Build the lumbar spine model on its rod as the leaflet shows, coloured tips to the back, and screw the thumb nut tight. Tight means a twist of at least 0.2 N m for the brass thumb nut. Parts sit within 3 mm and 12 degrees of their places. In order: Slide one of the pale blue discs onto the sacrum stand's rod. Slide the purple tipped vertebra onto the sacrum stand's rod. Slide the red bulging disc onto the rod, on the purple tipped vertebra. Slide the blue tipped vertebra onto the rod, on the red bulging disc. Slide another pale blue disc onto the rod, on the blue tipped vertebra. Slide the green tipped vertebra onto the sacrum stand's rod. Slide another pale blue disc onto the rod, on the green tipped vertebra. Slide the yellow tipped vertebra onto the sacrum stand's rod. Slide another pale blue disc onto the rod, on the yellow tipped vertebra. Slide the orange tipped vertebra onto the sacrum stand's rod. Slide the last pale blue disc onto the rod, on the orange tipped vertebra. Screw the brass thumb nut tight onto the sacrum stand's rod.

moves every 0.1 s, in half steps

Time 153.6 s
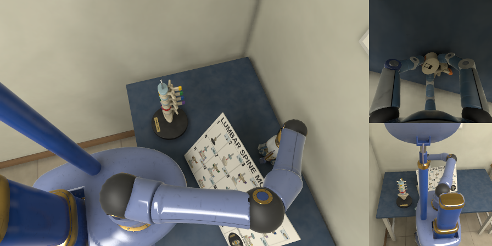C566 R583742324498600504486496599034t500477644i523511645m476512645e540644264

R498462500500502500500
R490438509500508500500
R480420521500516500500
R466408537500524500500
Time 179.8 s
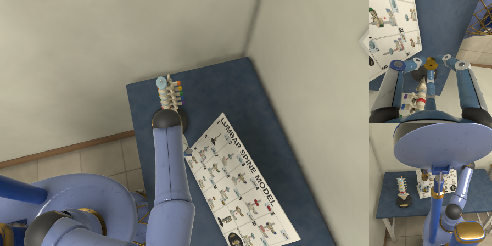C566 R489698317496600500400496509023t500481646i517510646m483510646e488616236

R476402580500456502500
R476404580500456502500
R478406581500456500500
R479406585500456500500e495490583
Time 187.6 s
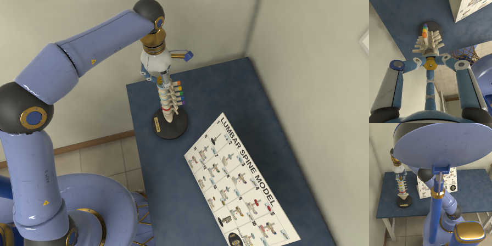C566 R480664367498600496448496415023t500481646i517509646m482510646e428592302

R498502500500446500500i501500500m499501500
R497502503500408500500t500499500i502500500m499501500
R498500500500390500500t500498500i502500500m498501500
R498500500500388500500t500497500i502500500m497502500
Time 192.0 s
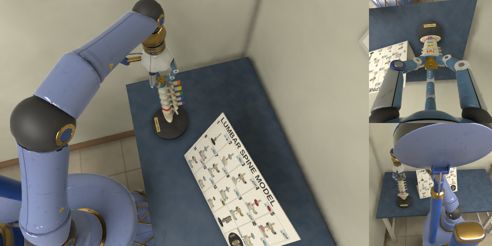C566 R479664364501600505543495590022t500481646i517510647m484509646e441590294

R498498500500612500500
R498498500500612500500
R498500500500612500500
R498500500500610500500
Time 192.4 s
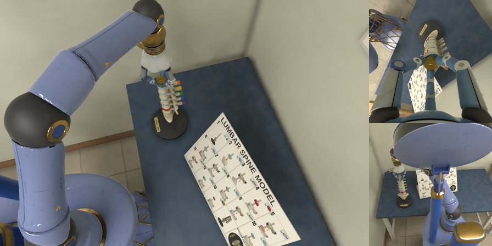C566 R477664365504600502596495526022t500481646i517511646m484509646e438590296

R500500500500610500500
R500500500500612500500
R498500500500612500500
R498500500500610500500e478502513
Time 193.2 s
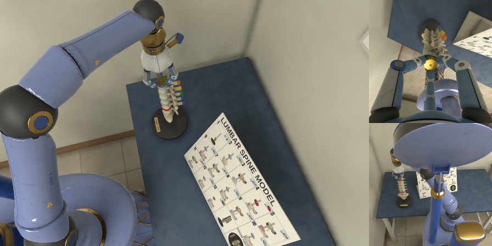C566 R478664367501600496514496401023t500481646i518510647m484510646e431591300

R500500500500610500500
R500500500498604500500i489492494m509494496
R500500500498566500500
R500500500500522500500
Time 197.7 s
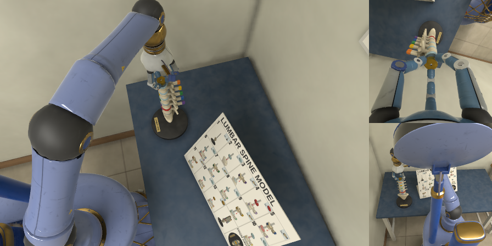C566 R481664366495600499401495510023t500482647i520507648m485510647e448590291

R500502500500612500500i482497493m511491494
R498502500500612500500
R498502500500612500500
R498502500500612500500
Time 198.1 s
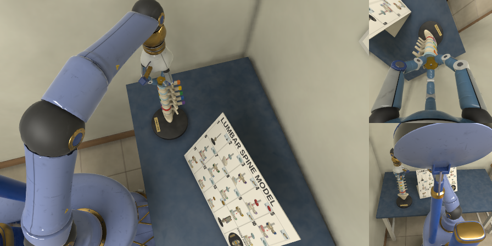C566 R480664364497600503442496581022t500482647i518508648m484510647e445590292

R500502500500612502500
R500502502500612500500i485497494m512491494
R500502502500612500500
R500502502500612500500i482499493
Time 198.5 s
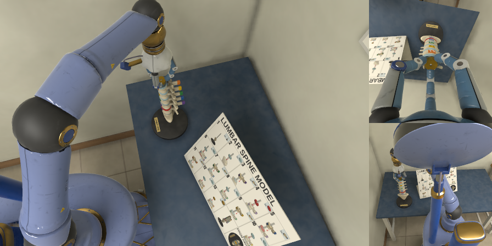C566 R479664364500600505522496597023t500483647i520505648m483510647e442590294

R500502502500614500500i481503493m512490493
R500502502501612498500
R502502501500614498500i483500493m512494494
R504500499500612500500i487495494
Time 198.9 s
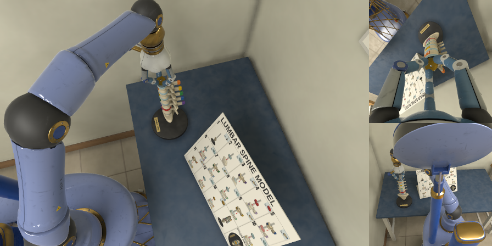C566 R477664365503600503588495547017t500486645i517506646m483506646e439589295

R504500499500612500500i488494494m514497494e480502511
R503500497500612500500i487496495
R502500500500614498500m512494495
R502500500500612498500
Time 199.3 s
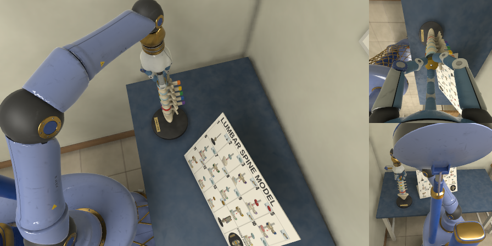C566 R477664366505600500594496465019t500485646i519502646m485510646e435590298

R502502500500612500500i485499495m510491495
R503502497500612500500
R501502498500612500500
R500502500500612500500i485500494m511495494
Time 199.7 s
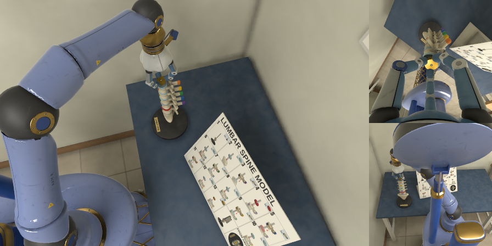C566 R478664367503600497535496406019t500484646i519502647m484508647e432590299

R500502498498612500500
R501502498498614500500
R500502498500604500500
R500502498500564500500
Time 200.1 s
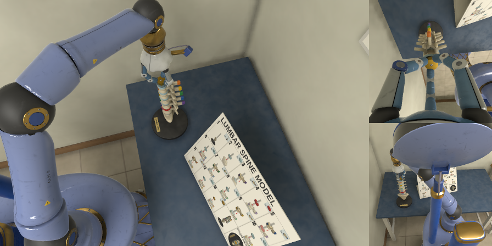C566 R479664368499600496455496411018t500485646i518503646m485509646e429591302

hold
R498502499498504500500
hold
R498502499500498500500
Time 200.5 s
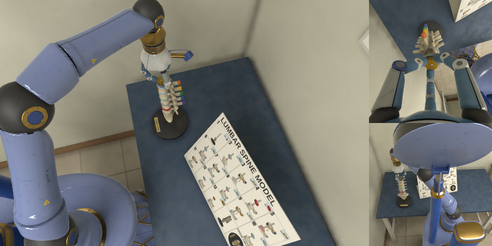C566 R480664368499600496446496416021t500484646i519504646m483510646e428592303

hold
hold
R500500500500500500500
hold
hold
hold
R500500500
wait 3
Ri486496494
R497500497500494500500t500504499i493498498m506496498
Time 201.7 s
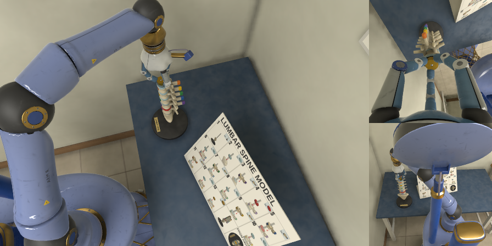C566 R480664368499600496446496416021t500484646i519504647m483510646e429592303

R495502497500480500500t500499500i500501500m500500501
R495502497500444500500i501501500m499501500
R495502497498408500500t500499500i501501500m499502500
R498502499498392500500t500498499i502502500m498502499
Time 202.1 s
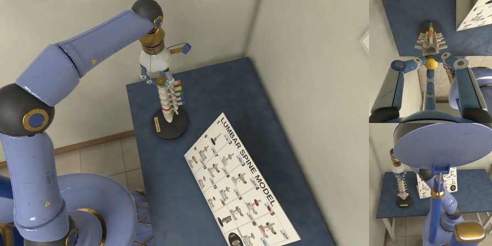C566 R478664367501600495483496402024t500481647i521505647m482510647e430591301

R500502500500388500500t500496500i503502500m496503500
R502502500500388502500t500492500i504506500m495503500
R501500498500390500500i503506500
R500500498500390500500i501505500m498501500
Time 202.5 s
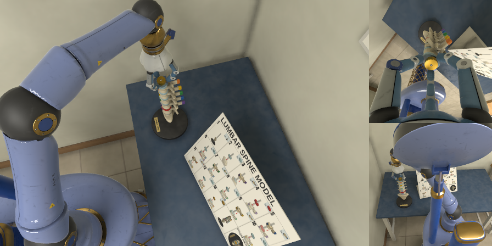C566 R477664367504600497563495422036t500474647i524510647m478513647e433590298

R500500498500388500500t500499500
R502498500500390500500i499501500
R502498500500390500500
R500500500500390502500
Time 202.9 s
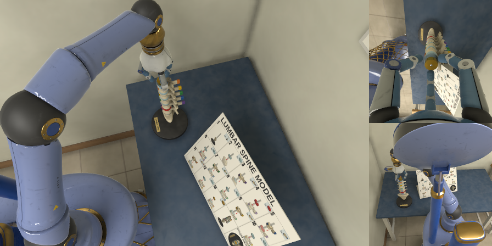C566 R477664365505600501600495496037t500473647i523513647m477514647e437589296

R500500500500388500500
R500500500500388500500
R500498500500388500500
R502500500500390500500
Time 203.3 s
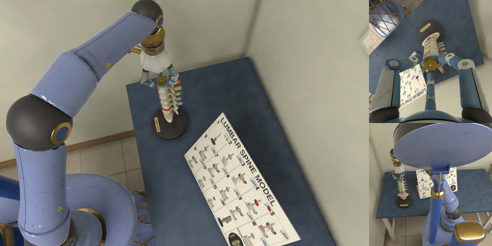C566 R478664364503600505569495572037t500473647i523513647m477514647e440589294

R502500500500390500500
R500500500498388500500
R500500500498388500500e510502498
R500500500500390500500
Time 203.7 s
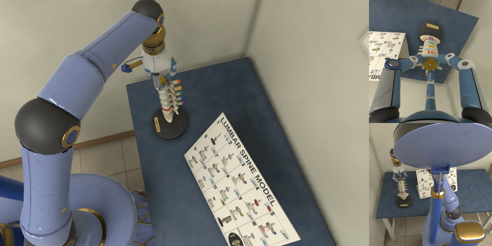C566 R479664364498600504492496600037t500473647i523513647m477514647e443590293

R500498500500388500500
R502498500500390500500
R500500502500390500500
R498500500500388500500
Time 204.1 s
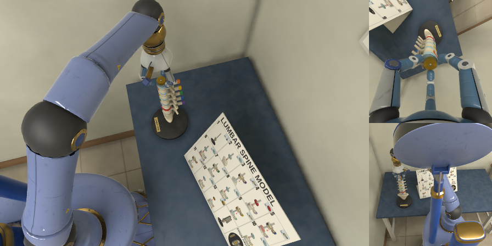C566 R480664365496600502420495560037t500473647i523513647m477514647e447590292

R500500500500390500500
R500500500500388500500
R500500500500390500500t500503500i497499500m503498500
R500500498500388500500t500509500i492496500m507495500
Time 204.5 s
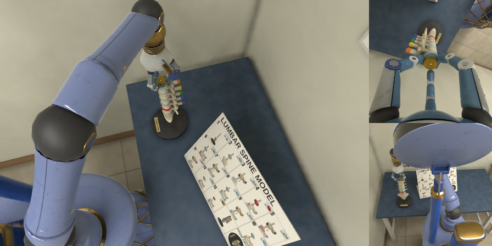C566 R480664367496600498402495480036t500474647i523513647m478513647e450591290

R498500499500396500500t500512500i489494500m510494500
R500500500500440500500t500504499i495497498m505497498
R500500502500494500500t500504497i491494495m507496496
R500500502502550500500t500507495i486491491m511494492
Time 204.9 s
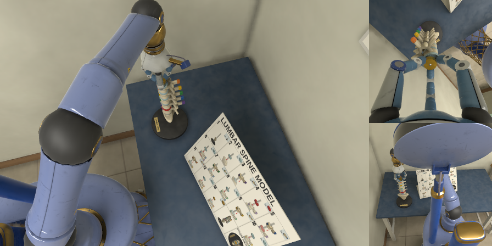C566 R479664367497600496421495439025t500482646i519512648m483510646e453592289

R500498502502594500500
R502498501500614500500
R502498501500618500500m510491494
R502498500502618500500
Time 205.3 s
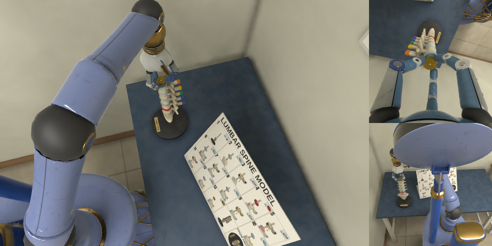C566 R480664366495600499401495512025t500480646i519509646m488518645e449591291

R504498499502616500500
R502498500500618500500t500508497i489494495m507491496
R502500500498618500500
R501500498500616500500
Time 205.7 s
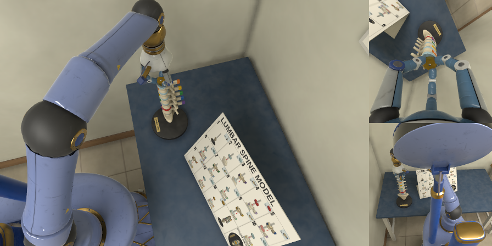C566 R480664365496600503446495584020t500481645i516509645m488512644e446590292

R501500498500614500500
R501500496500616500500e478498509
R499500496500616500500
R497500497500614500500t500509496i490492495m508490495
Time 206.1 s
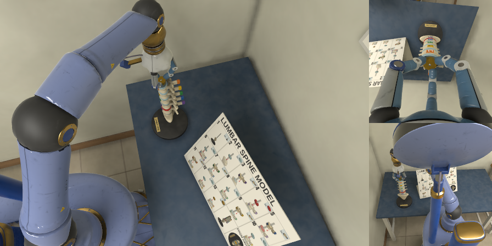C566 R479664364501600505530495595020t500481646i515510645m488513645e441589294

R497500497500614500500
R497500497500614500500
R497500497500614502500i490491494m508488494
R496500499500614502500
